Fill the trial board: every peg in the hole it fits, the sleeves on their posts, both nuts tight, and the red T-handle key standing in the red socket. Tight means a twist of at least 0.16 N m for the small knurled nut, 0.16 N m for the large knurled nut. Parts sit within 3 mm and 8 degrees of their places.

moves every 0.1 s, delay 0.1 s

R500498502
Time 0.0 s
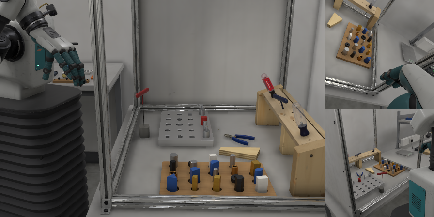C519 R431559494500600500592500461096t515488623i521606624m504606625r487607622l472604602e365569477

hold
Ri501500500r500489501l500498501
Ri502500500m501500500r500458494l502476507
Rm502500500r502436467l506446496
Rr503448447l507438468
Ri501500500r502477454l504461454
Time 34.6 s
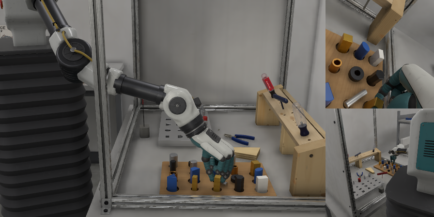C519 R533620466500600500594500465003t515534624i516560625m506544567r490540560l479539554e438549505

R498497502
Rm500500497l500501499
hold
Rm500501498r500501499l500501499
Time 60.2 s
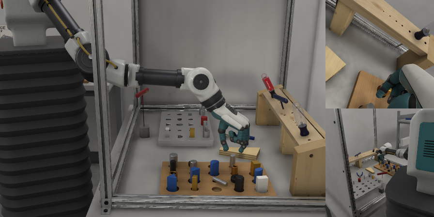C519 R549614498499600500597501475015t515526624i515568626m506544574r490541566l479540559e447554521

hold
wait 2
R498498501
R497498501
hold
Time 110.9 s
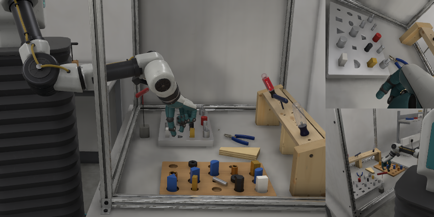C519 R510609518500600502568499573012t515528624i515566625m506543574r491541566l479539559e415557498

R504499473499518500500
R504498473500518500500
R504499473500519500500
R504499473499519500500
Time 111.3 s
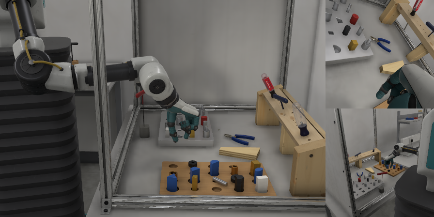C519 R512609506500600502585499553012t515528624i515566625m506543574r491541566l479539559e412554493

R504499473499518500500
R504498473499517500500
R504499473499518500500
R504499473499518500500
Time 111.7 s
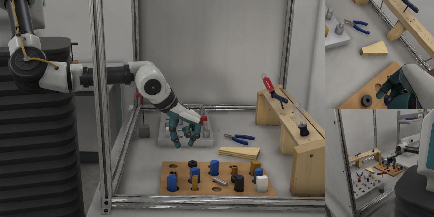C519 R513609494500600501596500528012t515528624i515566625m506543574r491541566l479539559e411552490

R504498473499518500500
R504498473499518500500
R504498474499518500500
R504499473499518500500
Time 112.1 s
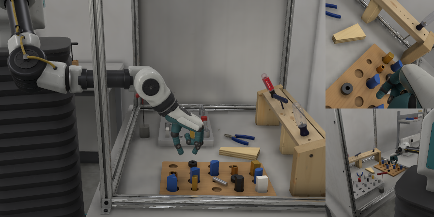C519 R515609483500600501600500502012t515528624i515566625m506543574r491541566l479539559e412551490

R504499473500518500500
R504499474500517500500
R503500477499515500500
R502503483499513500500
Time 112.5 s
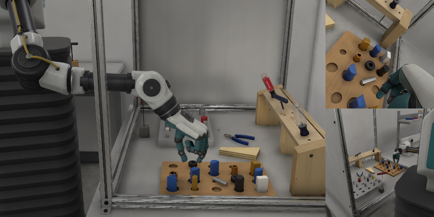C519 R517609471500600501597501477012t515528624i515566625m506543574r491541566l479539559e415551491

R501507491
R500510497499503500500
R499507501
R499502501
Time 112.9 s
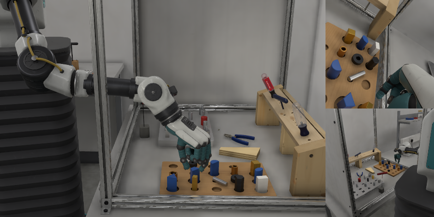C519 R518613467500600501595501468012t515528624i515566625m506543574r491541566l479539559e417553494

hold
hold
R500501501
R501504502
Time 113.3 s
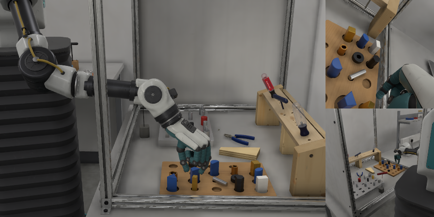C519 R518614467500600500595500468012t515528624i515566625m506543574r491541566l479539559e417553494

R502506502
R501506501
R500506501
R500506501
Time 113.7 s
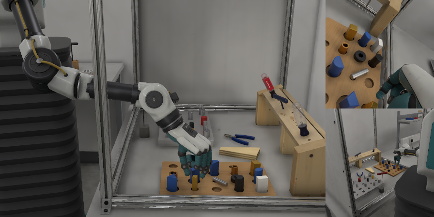C519 R518617467500600500595500468012t515528624i515566625m506543574r491541566l479539559e419554497

R499506501
R499505501
hold
hold
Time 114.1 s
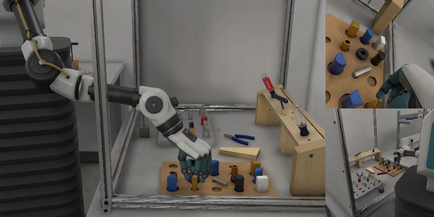C519 R518620467500600500595500468012t515528624i515566625m506543574r491541566l479539559e420555498

R499498501
hold
Rt500504500i500495500
hold
Rt500504500i501495500
Rt500504500i501495500
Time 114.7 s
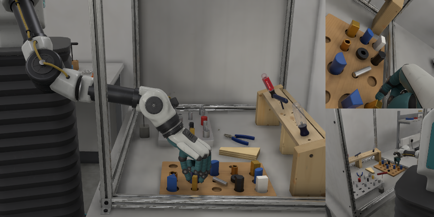C519 R518620467500600500595500468006t515531624i515562625m506543574r491541566l479539559e420555498

Rt500504500i501495500
Ri500495500
hold
Rt500504499i500495498
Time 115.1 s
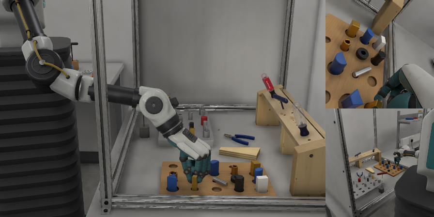C519 R518620467500600500595500468002t515534625i516558626m506543574r491541566l479539559e420555498

Rt501509497i502491496m500500497r499500498l500500498
Rt501513495i502488495r499500497l501500497
hold
Rm501500497r500500497l501501497
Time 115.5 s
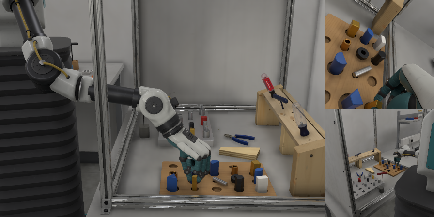C519 R518620467500600500595500468000t515535624i516557625m506543571r490540563l479539557e420555498

Rm501500497r500500497
Rt501512497m500500497l500500498
Rm500500497r500501497l500500498
R499497501
